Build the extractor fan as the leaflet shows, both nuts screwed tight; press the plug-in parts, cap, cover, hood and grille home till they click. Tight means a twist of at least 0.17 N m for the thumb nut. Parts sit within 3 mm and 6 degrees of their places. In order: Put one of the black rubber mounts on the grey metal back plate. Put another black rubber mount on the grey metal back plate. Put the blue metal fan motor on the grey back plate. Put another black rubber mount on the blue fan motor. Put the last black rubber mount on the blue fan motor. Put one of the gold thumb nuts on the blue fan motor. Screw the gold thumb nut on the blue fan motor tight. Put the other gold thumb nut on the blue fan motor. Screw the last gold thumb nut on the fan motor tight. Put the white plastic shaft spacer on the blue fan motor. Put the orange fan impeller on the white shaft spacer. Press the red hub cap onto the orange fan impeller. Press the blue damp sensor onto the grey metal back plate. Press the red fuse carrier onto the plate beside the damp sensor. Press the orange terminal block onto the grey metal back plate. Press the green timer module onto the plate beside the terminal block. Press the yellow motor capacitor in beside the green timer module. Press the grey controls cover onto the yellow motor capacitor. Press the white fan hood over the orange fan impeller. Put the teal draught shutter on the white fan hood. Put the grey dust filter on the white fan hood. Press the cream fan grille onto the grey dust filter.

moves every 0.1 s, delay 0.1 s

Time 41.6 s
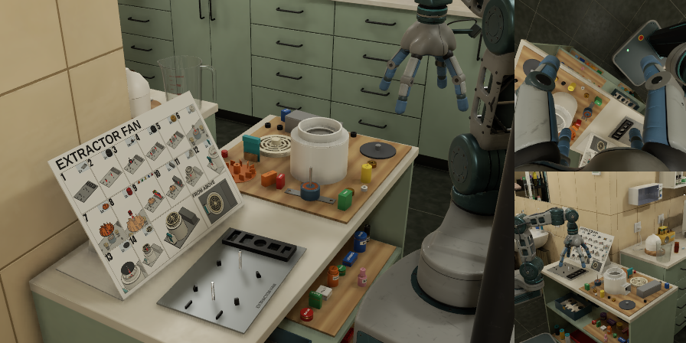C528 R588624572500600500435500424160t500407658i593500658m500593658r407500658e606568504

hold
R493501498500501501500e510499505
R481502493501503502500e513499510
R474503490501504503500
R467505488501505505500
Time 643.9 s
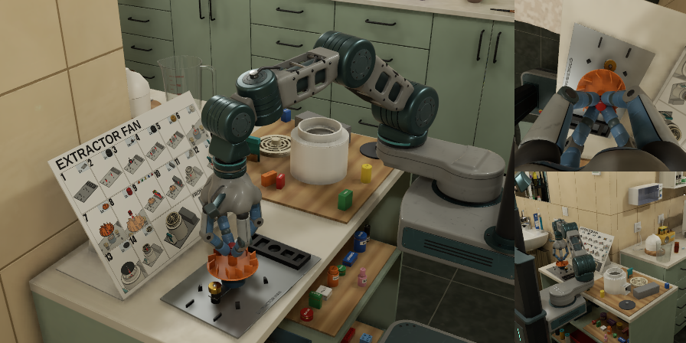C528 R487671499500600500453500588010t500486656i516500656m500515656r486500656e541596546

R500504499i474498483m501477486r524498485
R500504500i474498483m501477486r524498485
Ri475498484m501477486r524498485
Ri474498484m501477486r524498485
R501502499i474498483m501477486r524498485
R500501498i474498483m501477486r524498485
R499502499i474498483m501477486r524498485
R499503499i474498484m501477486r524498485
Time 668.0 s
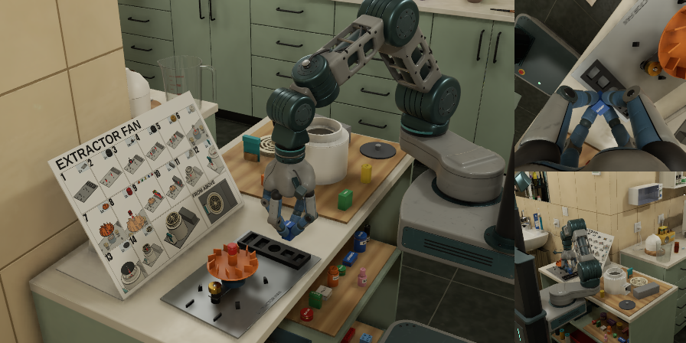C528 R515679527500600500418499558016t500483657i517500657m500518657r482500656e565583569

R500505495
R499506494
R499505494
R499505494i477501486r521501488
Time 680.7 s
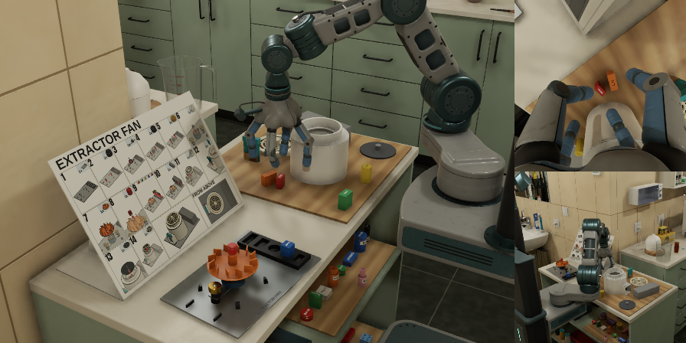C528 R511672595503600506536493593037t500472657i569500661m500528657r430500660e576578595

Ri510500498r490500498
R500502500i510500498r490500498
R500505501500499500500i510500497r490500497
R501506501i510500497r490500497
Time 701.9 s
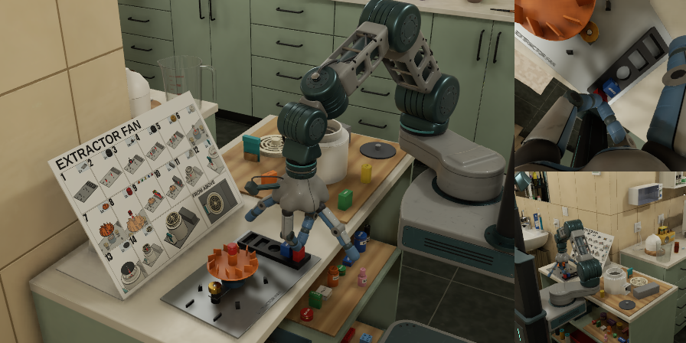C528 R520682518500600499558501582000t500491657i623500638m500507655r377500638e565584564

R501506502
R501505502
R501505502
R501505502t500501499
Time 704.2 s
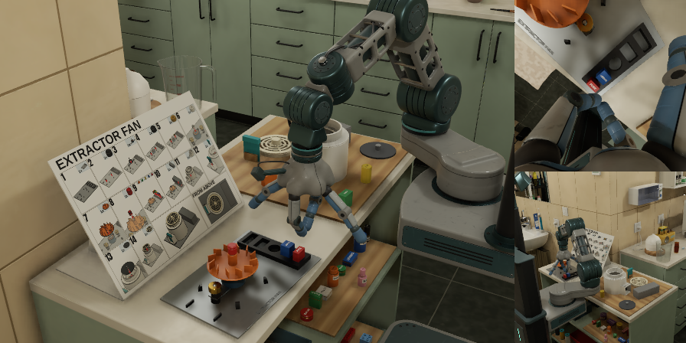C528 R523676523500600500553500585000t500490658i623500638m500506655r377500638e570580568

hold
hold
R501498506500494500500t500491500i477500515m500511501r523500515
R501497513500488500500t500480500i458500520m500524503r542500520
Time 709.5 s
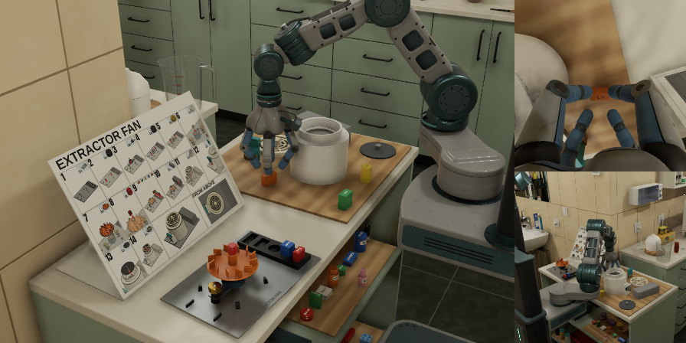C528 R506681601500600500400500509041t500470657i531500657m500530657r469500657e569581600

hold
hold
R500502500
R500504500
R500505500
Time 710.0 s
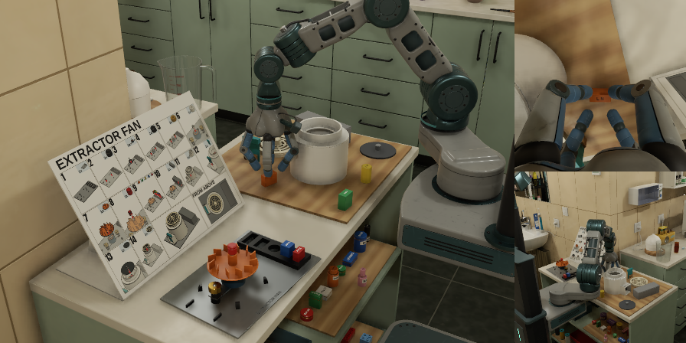C528 R505682601500600500400500509041t500470657i531500657m500530657r469500657e569581600

R500506500
R500506500
R500505500
R501504500
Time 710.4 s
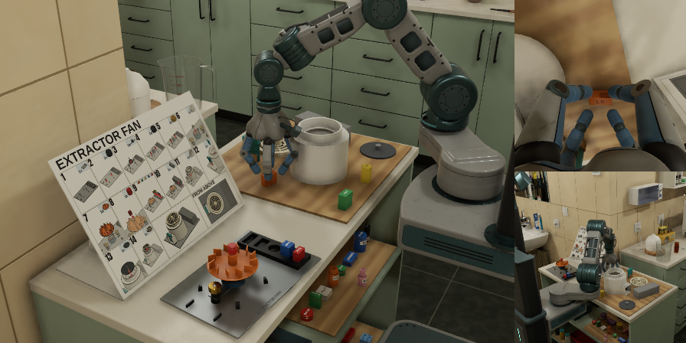C528 R505684601500600500400500509041t500470657i531500657m500530657r469500657e568582600

R501504500
R500505500
R499505501
R500505500
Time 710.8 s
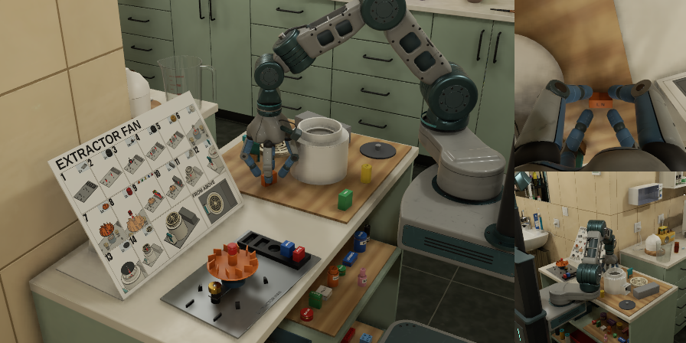C528 R506686601500600500400500509041t500470657i531500657m500530657r469500657e567583600

R500504500
hold
hold
R500500500
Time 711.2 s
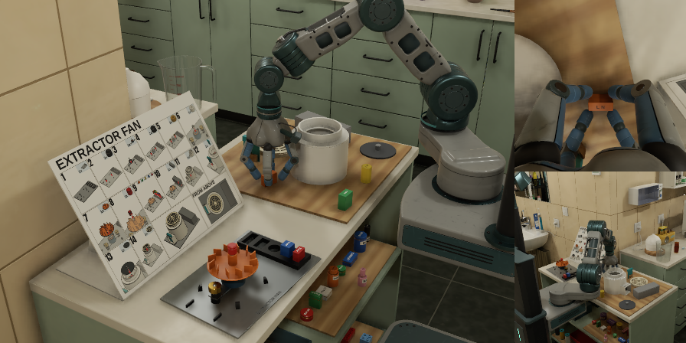C528 R506688601500600500400500509041t500470657i531500657m500530657r469500657e566583600

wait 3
Rt500505500i495500500m500495500r504500500
hold
Rt500505500i495500500m500495500r504500500
Rt500505500i495500500m500495500r504500500
Rt500505500i495500500m500495500r504500500
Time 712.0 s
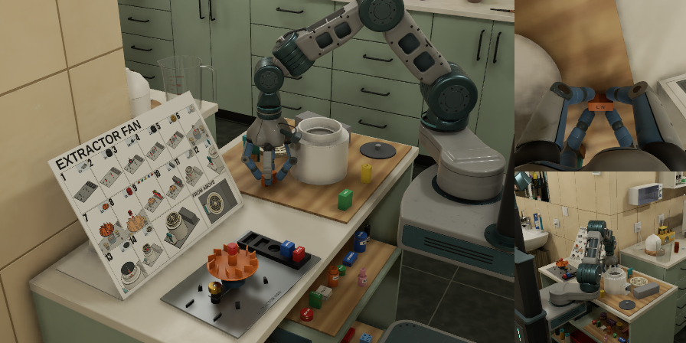C528 R506688601500600500400500509031t500475657i526500657m500525657r473500657e566583600

Rt500505500i495500500m500495500r504500500
Rt500501500i500500499m500500499r505500500
Rt500505497i492500496m500491496r508500497
Rt500511494i482500491m500482491r516500492
Rt500516491i476500487m500475487r523500487
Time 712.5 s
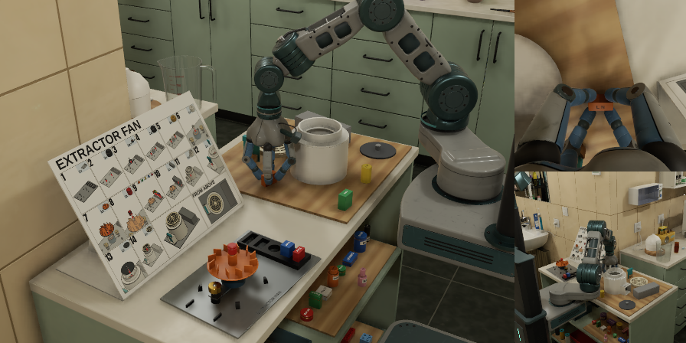C528 R506688601500600500400500509025t500479658i523500657m500523657r477500658e566583600

Rt500515493i479500489m500478488
Rt500514493i483500491m500481490
Ri485500492m500483490
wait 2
R500497500
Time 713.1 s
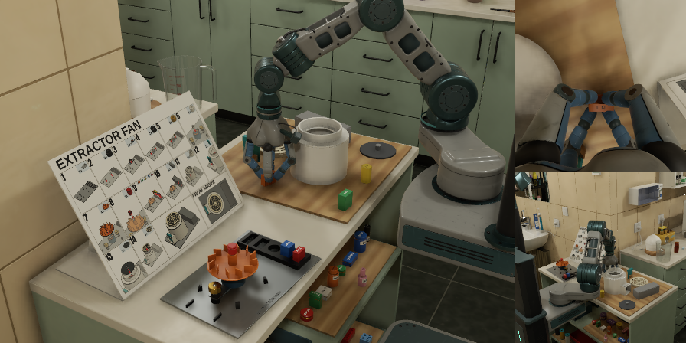C528 R506688601500600500400500509018t500481656i517500655m500518655r478500656e566583600

R500494500
R500492500
R500492500i486499493m499483491r522499488
R500486499i486499493m499483491r522499488
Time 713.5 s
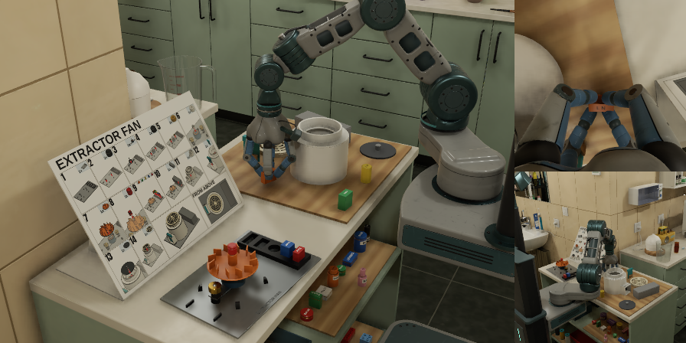C528 R506686601500600500400500509018t500481656i517500655m500518655r478500656e567583600

R500479498i486499493m499483491r522499488
R500475497i486499493m498483491r522499488
R502476494i486499493m498483491r522499488
R509481481500498499500i486499493m498483491r522499487
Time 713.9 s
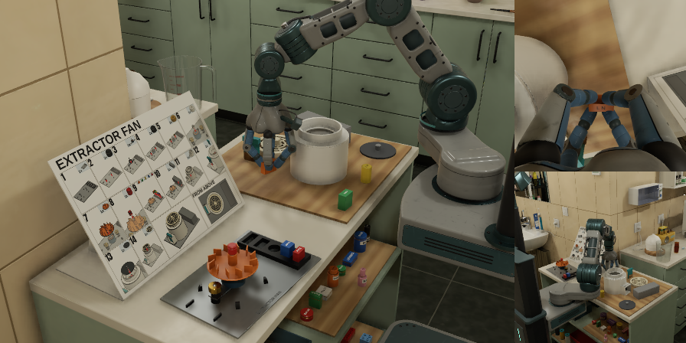C528 R505678600499600500400499509018t500481656i517500655m500518655r478500656e570580599

R517487466500496499500i486498493m498483491r522498487
R520489458500495500500i486498493m498483491r522498487
R518490457500494500500i486498493m498483491r522498488
R506496458500494499500i486498493m497483491r522498488
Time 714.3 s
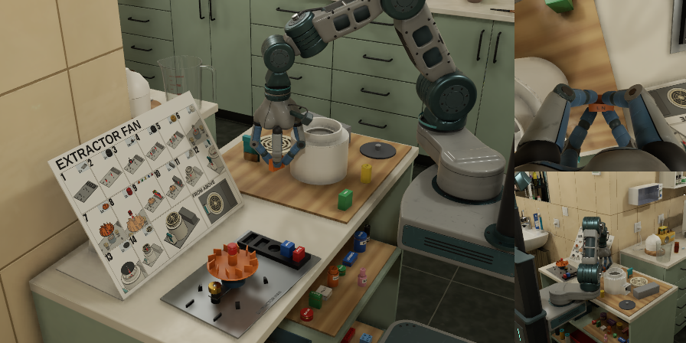C528 R511671587500600500400500504018t500481656i517500655m500518655r479500656e577575595

R492502457500495499500i486498493m497483491r522498487e487506484
R485505457499495499500i486498493m497483491r522498487
R485504457499494500500i487498493m497483491r522498487
R486503457500494500500i487498493m497483491r522498487
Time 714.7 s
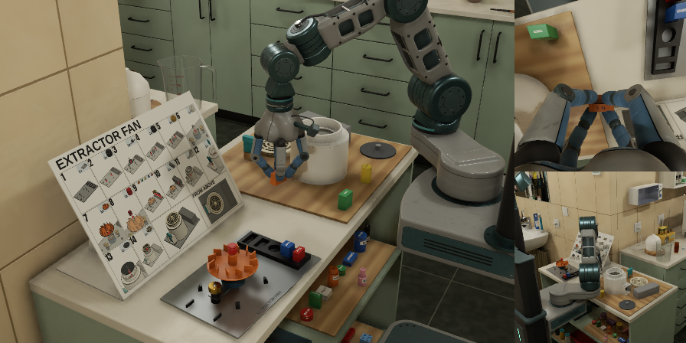C528 R510671569500600500400500496018t500481656i517500655m500518655r479500656e573576588

R485504458500495500500t499514493i487498493m497483491r522498487
R483505466499496500500t499514493i487497493m497483491r522498487
R481507476499497501500t499514493i487497493m497483491r522497487
R480508480500497501500t499514493i487497493m497484491r522497487
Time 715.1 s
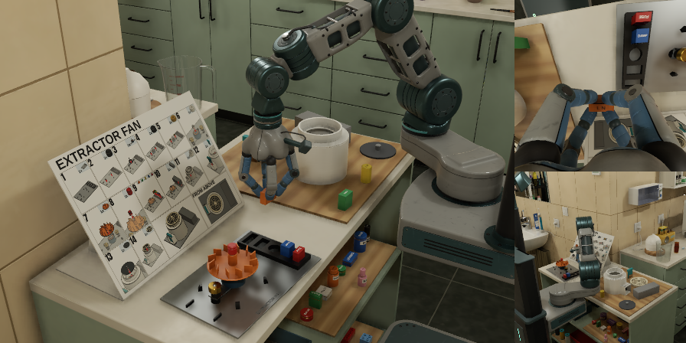C528 R504673552501600500401501488018t500481656i517500655m500517655r479500656e564579580

R480509480500497500500t499514493i487497493m497484491r522497487
R480509479500498500500t499514493i487497494m496484491r523497487
R482509481500498501500t499514493i488497494m496484491r523497487e484514487
R487509486t499514493i488497494m496484491r523497487
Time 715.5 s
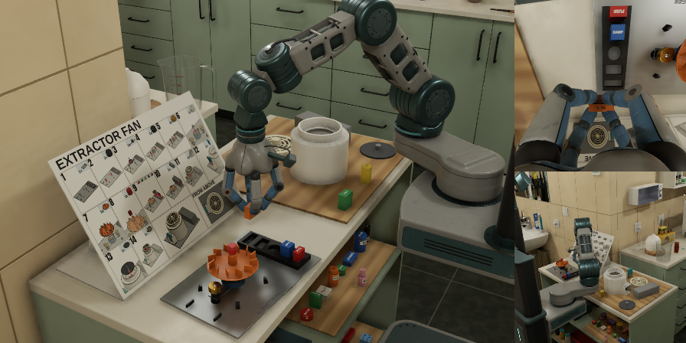C528 R495676543501600500401501485018t500481656i517500655m500518655r479500656e554584573

R493508492t499514493i488497494m496484492r523497487
R497505497t499514493i488497494m496484492r523497487
Rt499514493i488497494m496484492r523497487
R501500501t499514493i488497494m496484492r523497487
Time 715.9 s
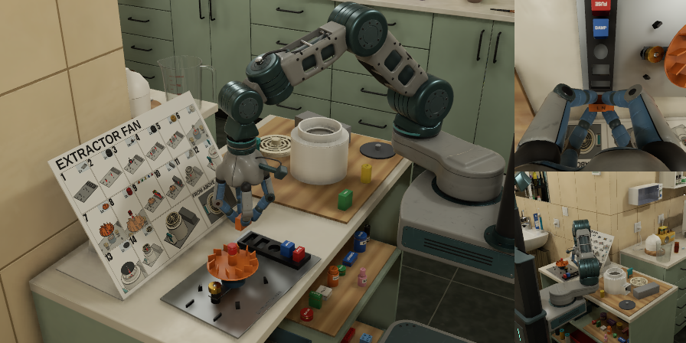C528 R491680539500600500401500483018t500481656i517500655m500517656r479500656e550588570

Rt499514493i488497494m496484492r523497487
Rt499514493i488497494m496485492r523497487
Rt499514493i489497495m496485492r523497487
Rt499514493i489496495m496485492r523497487
R502502499t499514493i489496495m496485492r523497487
R503504498t499514493i489496495m495485492r523497487
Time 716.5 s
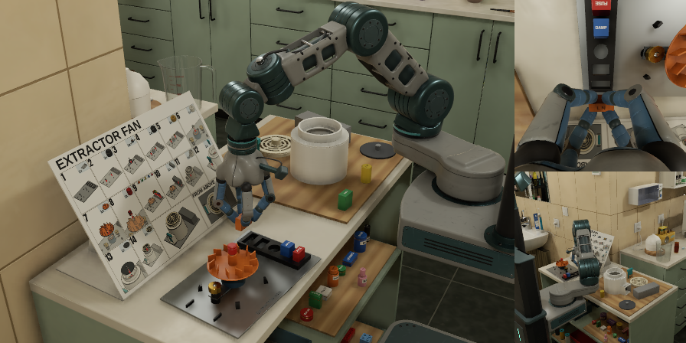C528 R491680539500600500401500483018t500481656i517500655m500517656r479500656e551588570

R504505497t499514493i489496495m495485492r523496487
R504505497t499514493i489496495m495485492r523496487
R504505497t499514493i489496495m495485492r523496487
R504505497t499514493i489496495m495485492r523496487
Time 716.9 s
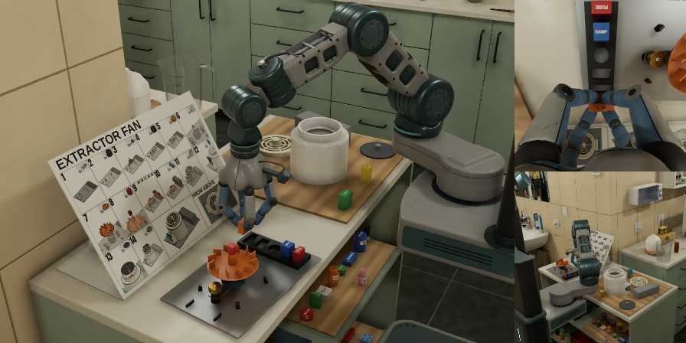C528 R493682538500600500401500483018t500481656i517500655m500517656r479500656e551588569

R504505497t499514492i489496494m495485492r523496486
R504505497t499514492i490496494m495485492r523496486
R502504498t499514493i490496495m495486492r523496486
R501503499t499514493i490496495m495486492r523496486
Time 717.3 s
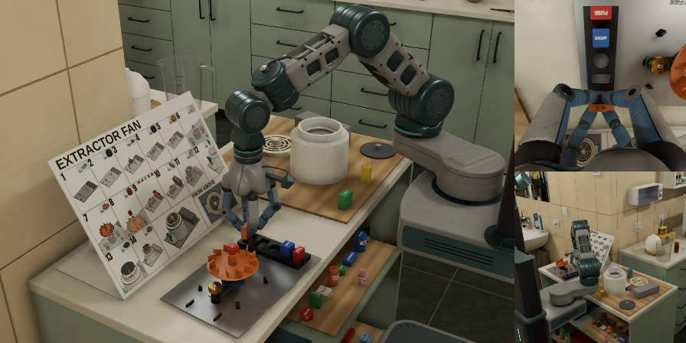C528 R494684537500600500401500483018t500481656i517500655m500517656r479500656e551588569

R500502500t499514493i490496495m495486492r523496486
Rt499514493i490496495m495486492r523496486
Rt499514493i490496495m495486492r523496486
Rt499514493i490495495m495486492r523496486
Rt499514493i490495495m495486493r523496486
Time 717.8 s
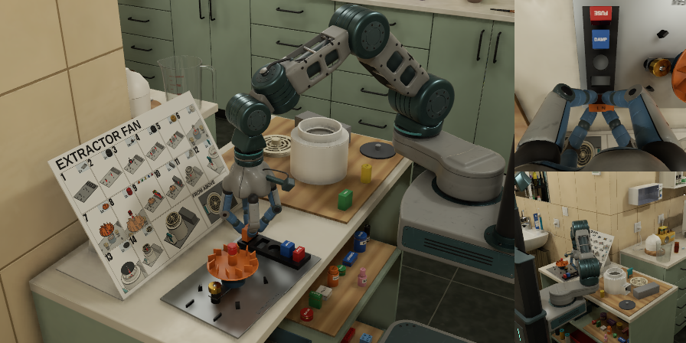C528 R494685536500600500401500483018t500481656i517500655m500517655r479500656e551588568

Rt499514493i491495495m494486493r523496486
Rt499514493i491495495m494486493r523496486
Rt499514493i491495496m494486493r523496486
R500501500t499514493i491495496m494487493r523496486
Rt499514493i491495496m494487493r524496486
R501502500t499514493i491495496m494487493r524495486
R501502500t499514493i491495496m494487493r524495486
R500502500t499514493i491495496m494487493r524495486
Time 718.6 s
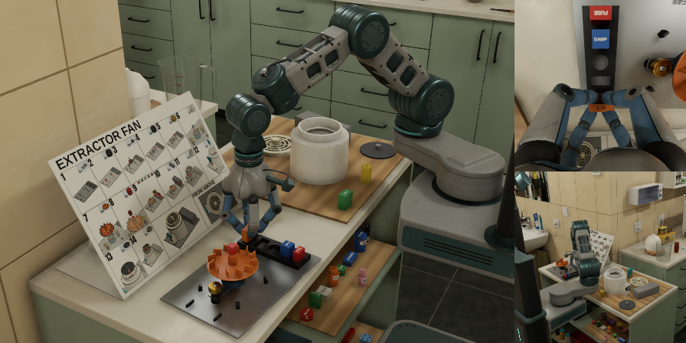C528 R495685536500600500401500483018t500481656i517500655m500517655r479500656e551589568

Rt499514493i491495496m494487493r524495486
R499501500t499514493i491495496m494487493r524495486
R500501500t499514493i491495496m494487493r524495486
R500502500t499514493i492495496m494487493r524495486
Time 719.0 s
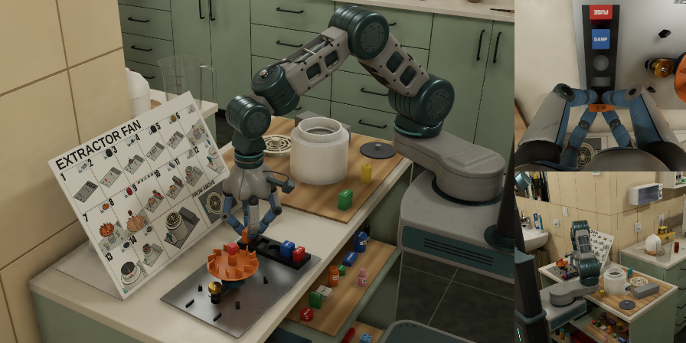C528 R495686536500600500401500483018t500481656i517500655m500517655r479500656e551589568

R500502500t499514493i492495496m494487493r524495486
R500502500t499514493i492494496m494488494r524495486
R500503500t499514493i492494496m494488494r524495486
R500503500t499514493i492494497m493488494r524495486
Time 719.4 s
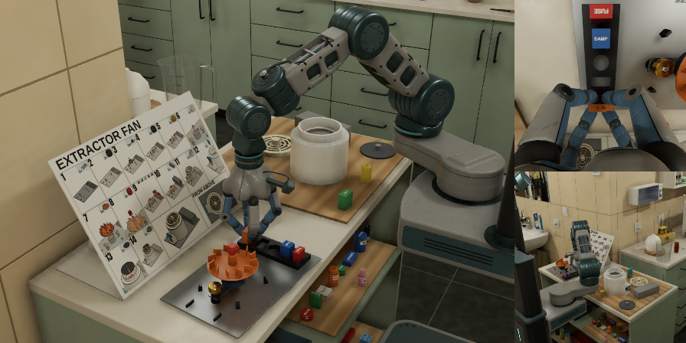C528 R495686537500600500401500483018t500481656i517500655m500517655r479500656e551589568

R500504500t499514493i492494497m493488494r524495486
Rt499514493i492494497m493488494r524495486
R500502500t499514493i492494496m493488494r524495486
Rt499514493i492494496m493488494r524495486
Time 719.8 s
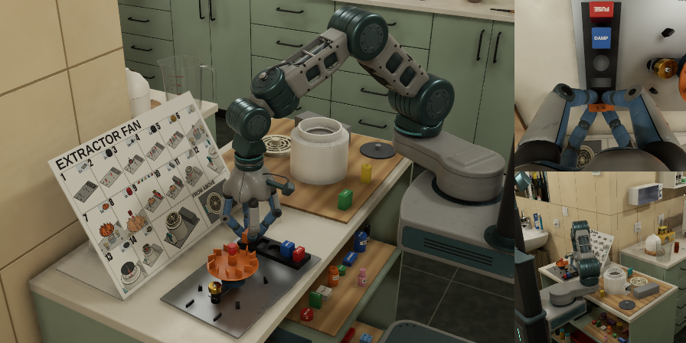C528 R495688537500600500401500483018t500481656i517500656m500518656r479500656e550589568

R500502500t499514493i492494496m493488494r524495486
Rt499514493i493494497m493488494r524495486
R500502500t499514493i493494497m493488494r524495486
R500502500t499514493i493494497m493488494r524495486
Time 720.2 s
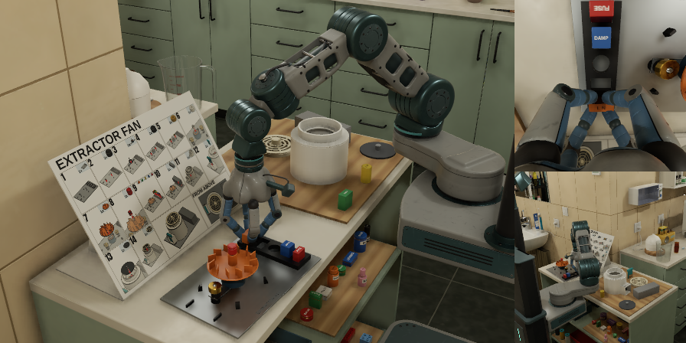C528 R495688537500600500401500483018t500481656i517500655m500518656r479500656e550590568

Rt499514493i493494496m493488494r524495486
R500502500t499514493i493494496m493488494r524495486
Rt499514493i493493497m493488494r524495486
R501503499t499514493i493493497m493488494r524495486
Rt499514493i493493497m493488494r524495486
R500500500t499514493i493493497m493489494r524495486
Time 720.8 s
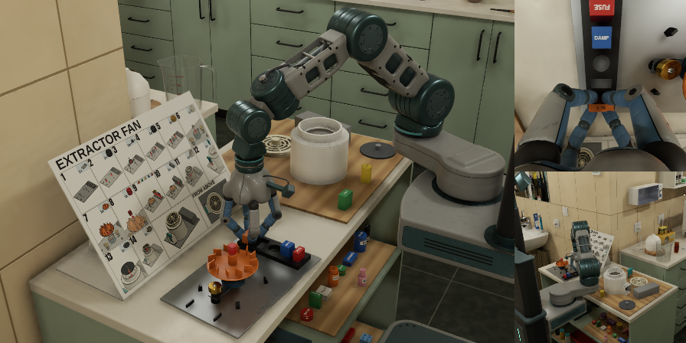C528 R495689537500600500401500484018t500481656i517500655m500518655r479500656e550590568

Rt499514493i493493497m493489494r524495486
Rt499514493i493493497m493488494r524495486
Rt499514493i493493497m493488494r524495486
R500500499t499514493i493493497m493488494r524495486
Rt499514493i493493497m493489494r524495486
Rt499514493i493493497m493489494r524495486
Rt499514493i493493497m493489494r524495486
Rt499514493i493493497m493489494r524495486
R500499499t499514493i493493497m493489494r524495486
Rt499514493i493493497m493489494r524495486
Rt499514493i493493497m493489494r524495486
R500500499t499514493i493493497m493489495r524495486
Rt499514493i493493497m493489495r524494486
Rt499514493i493493497m493489495r524494486
Rt499514493i493493497m493489494r524494486
Rt499514493i493493497m493489494r524494486
Rt499514493i493493497m493489494r524494486
Rt499507497i496497499m497494498r512497494
Rt500500501i501500500m500500501r499500500
Rt500498500i502500500m500502500r498500500
Rt500496500i504500500m500504500r497500500
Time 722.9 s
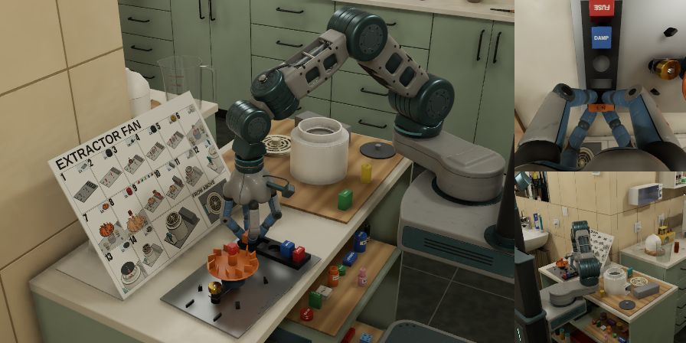C528 R495689537500600500401500483019t500480656i517500656m500518656r478500656e550590568

Rt500491500i511500501m500510500r492500500
Rt500490501i513500501m500512501r490500501
Rt500490501m500512501r490500501
Rt500492501i505500501m500505501r498500501
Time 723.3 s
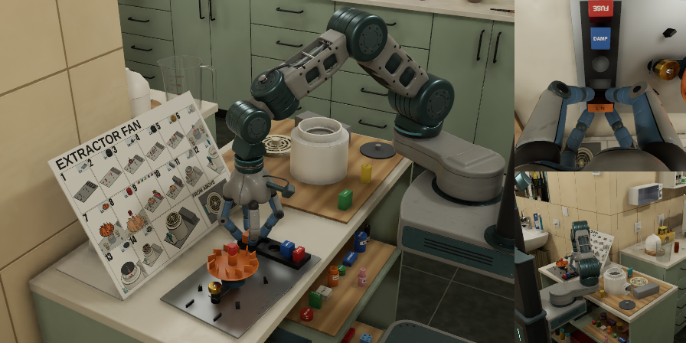C528 R495689536500600500401500483035t500472656i527500656m500527656r470500656e550590568

Rt500494501m500502501
Rt500501500i497500499m500496499r504500499
Rt500509498i489500496m500487496r511500496
Rt500515495i481500492m500480491r518500492
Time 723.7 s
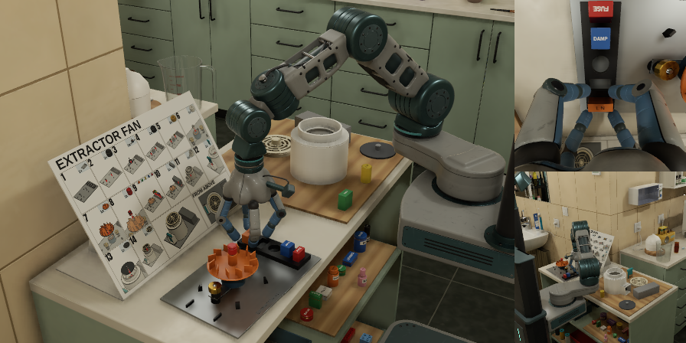C528 R495689536500600500401500483047t500466657i531500657m500532657r468500657e550590568

Rt500513495i482500493m500482492r517500493
Rt500494503i510500504m500509503r492500504
Rt500489505i513500505m500513505r488500506
R501499500t500489505i514500505m500514505r486500506
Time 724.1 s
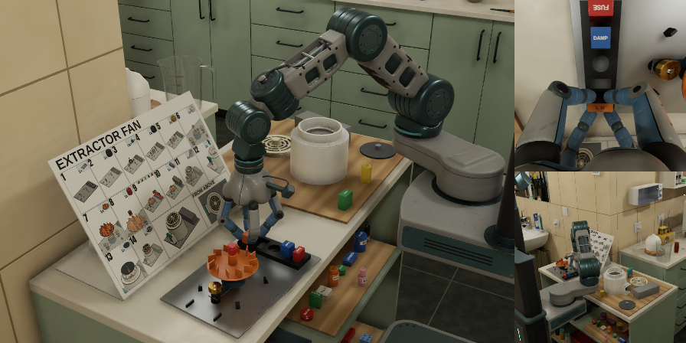C528 R494689536500600500401500483027t500476654i522500654m500523654r477500654e550590568

R500498500t500494502i506500502m500506502r494500502
R500497500i501500500m500500499r500500499
R500495500i498500499m500497499
R500495500t500501499r502500499
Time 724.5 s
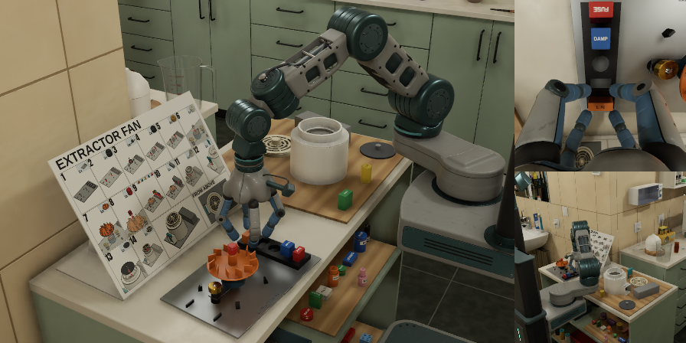C528 R495688536500600500401500483048t500466659i534500658m500534658r466500658e550589568

R500495500t500502499
R500493501
R500487501
R500483500
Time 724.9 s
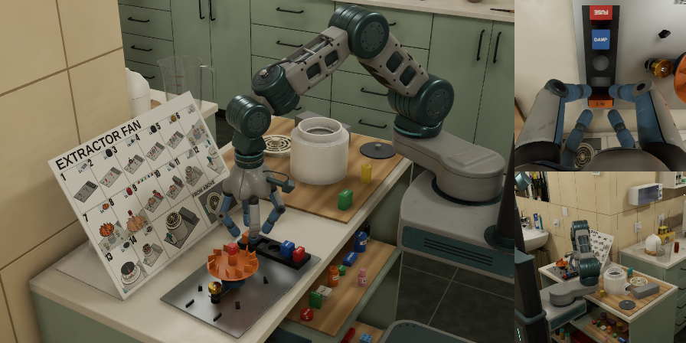C528 R495685536500600500401500483045t500468658i532500657m500532658r468500657e551588568

R500482499
R499485500
R500492501
R500497500
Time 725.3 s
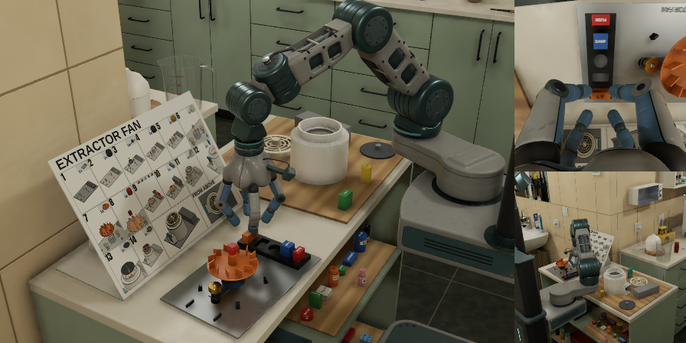C528 R495678536500600500401500483044t500468658i532500657m500531658r468500657e553586569

hold
hold
R500502500t500505500i495500500m500495500r505500500
R500503500
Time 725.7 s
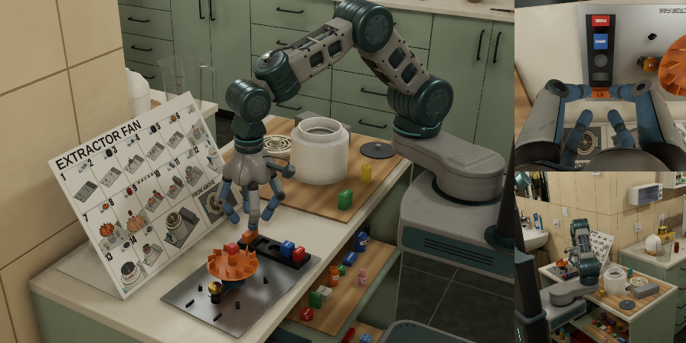C528 R495678536500600500401500483044t500468658i532500657m500531658r468500657e553585569

R500503500t500505500i495500500m500495500r505500500
R500503501t500505500i495500500m500495500r505500500
R500503501t500505500i495500500m500495500r505500500
R499503500t500505500i495500500m500495500r505500500
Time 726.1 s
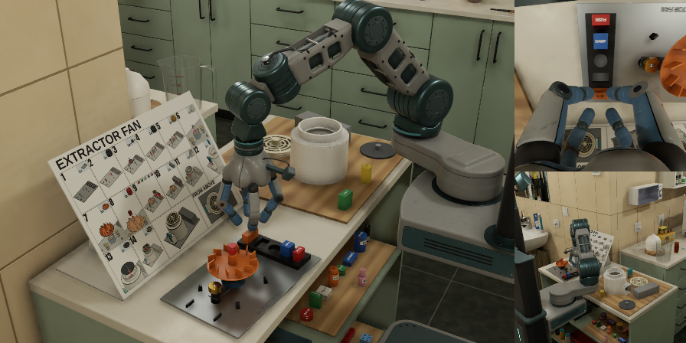C528 R495679536500600500401500483033t500474658i526500657m500526658r474500657e552586569

R499502500t500506500i495500500m500495500r505500500
R500502500t500505500i495500500m500495500r505500500
R500502500t500506500i495500500m500495500r505500500
R500503500t500506500i495500500m500495500r505500500
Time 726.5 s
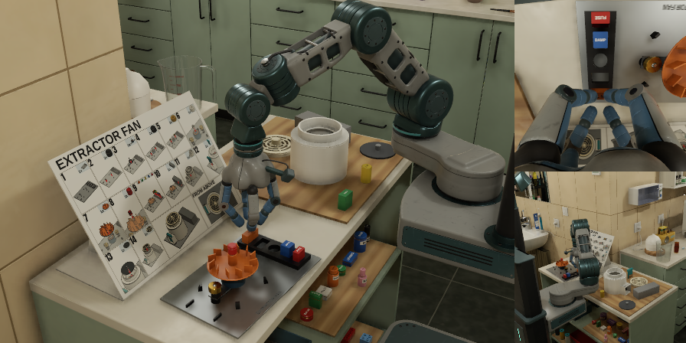C528 R494680536500600500401500483020t500481658i520500658m500520658r480500658e552586569

R500503500t500506500i495500500m500495500r505500500
Rt500506500i495500500m500495500r505500500
Rt500506500i495500500m500495500r505500500
Rt500506500i495500500m500495500r505500500
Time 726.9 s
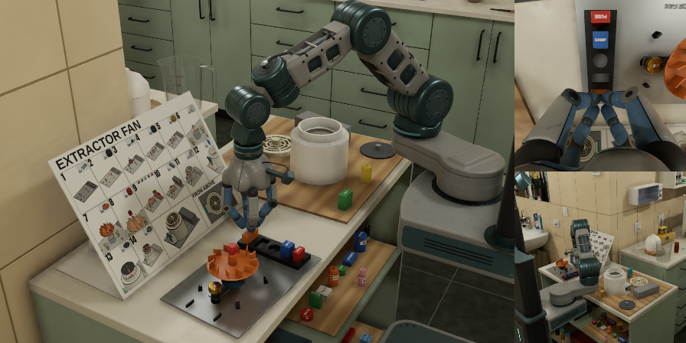C528 R494681536500600500401500483007t500488658i515500658m500514658r486500658e552587569

Ri494500500m500494500r506500500
Ri493500499m500494499r507500499
Rt500505497i495500497m500496497r506500497
Rt500510494i487500493m500488493r513500493
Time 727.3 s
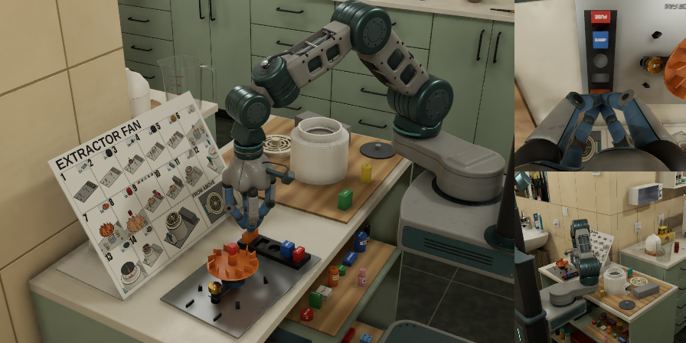C528 R494681536500600500401500483001t500491660i512500660m500511659r488500660e552587569

Rt500515491i479500487m500480488r521500487
R500501500t500519488i473500482m500474483r528500482
Ri473500483
R500502500m500475484
R500502500
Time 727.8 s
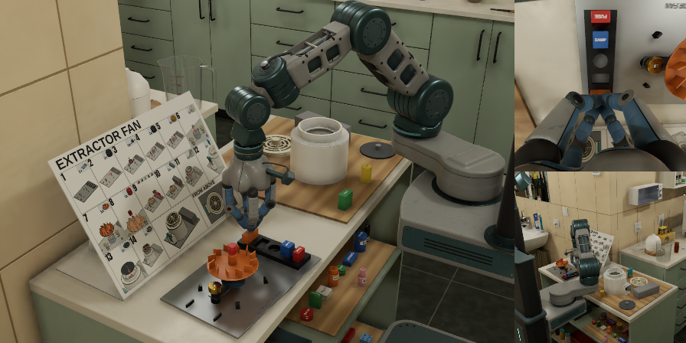C528 R494681536500600500401500483000t500492658i511500658m500509657r489500658e552587569

R500502500
R500502500
hold
R500501500
